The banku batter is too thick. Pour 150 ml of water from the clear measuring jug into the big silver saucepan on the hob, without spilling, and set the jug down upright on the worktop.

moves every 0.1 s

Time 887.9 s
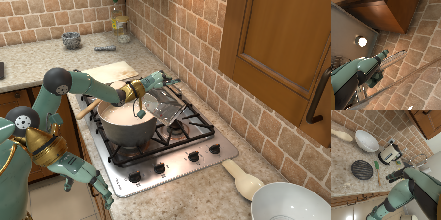C534 R458622347500600500595500468081t513490603i518589604m503590605e389588322 L503620466567539564450586501000t557420566i519462551m505463545e426591411

hold
hold
hold
hold
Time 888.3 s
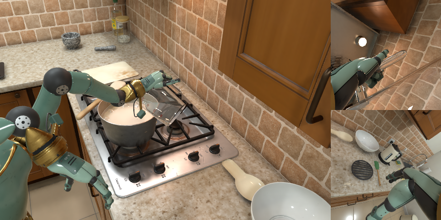C534 R458622347500600500595500468081t513490603i518589604m503590605e389588322 L503620466567539564450586501000t557420566i519462551m505463545e426591411

L497498499499500499500
hold
L498498500
L498498500
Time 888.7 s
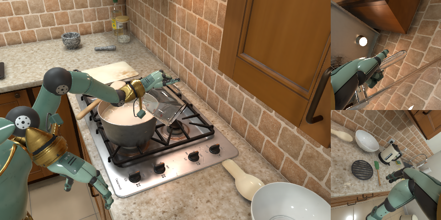C534 R458622347500600500595500468081t513490603i518589604m503590605e389588322 L503619467567538563450587500000t557420566i519462551m505463545e426591412

L497498499
L497498499
hold
hold
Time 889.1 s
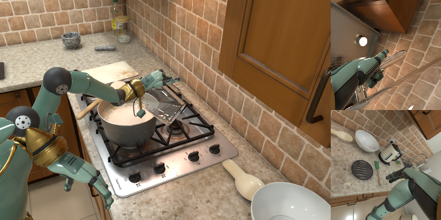C534 R458622347500600500595500468081t513490603i518589604m503590605e389588322 L503619467567538563450587500000t557420566i519462551m505463545e426591412

hold
hold
hold
hold
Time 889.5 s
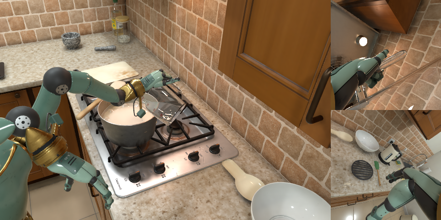C534 R458622347500600500595500468081t513490603i518589604m503590605e389588322 L503619467567538563450587500000t557420566i519462551m505463545e426591412

hold
hold
hold
hold
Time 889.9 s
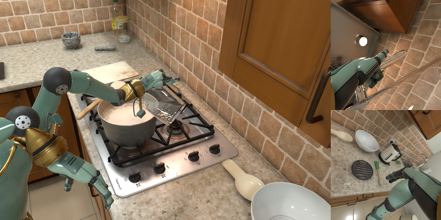C534 R458622347500600500595500468081t513490603i518589604m503590605e389588322 L503619467567538563450587500000t557420566i519462551m505463545e426591412

hold
hold
hold
hold
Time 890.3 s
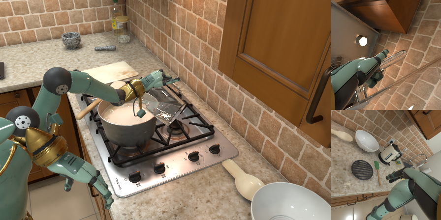C534 R458622347500600500595500468081t513490603i518589604m503590605e389588322 L503619467567538563450587500000t557420566i519462551m505463545e426591412

hold
hold
hold
hold
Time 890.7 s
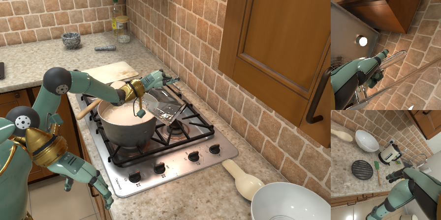C534 R458622347500600500595500468081t513490603i518589604m503590605e389588322 L503619467567538563450587500000t557420566i519462551m505463545e426591412

L498499498
L499500497501500502500
L501501496502500503500
L502500496502500503500
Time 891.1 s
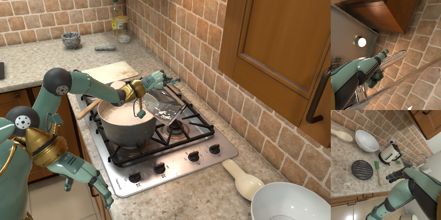C534 R458622347500600500595500468081t513490603i518589604m503590605e389588322 L503620466566539564449586502000t557420566i519462551m505463545e426591411

L502501496501500504500
L502501496502500504500
L502501496503500504500
L502501496502500505500
